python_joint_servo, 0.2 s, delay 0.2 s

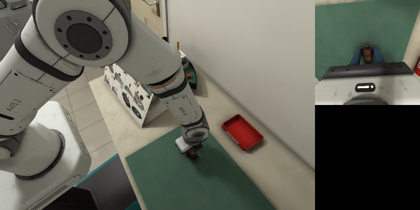R joints 30 53 108 1 20 66, 493 -253 29, 0 1 -100, 99 -12 0, 38. Torso joints 604. Base. Camera 307 -386 675, 28 50 -82, 79 -60 -10
arm.servo_j([0.532, 0.917, 1.876, 0.012, 0.354, 1.144])
arm.gripper.move(0.038)
torso.move(0.604)
base.move(0.000, 0.000, 0.000)

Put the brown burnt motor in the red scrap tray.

arm.servo_j([0.533, 0.927, 1.871, 0.012, 0.351, 1.151])
arm.gripper.move(0.020)
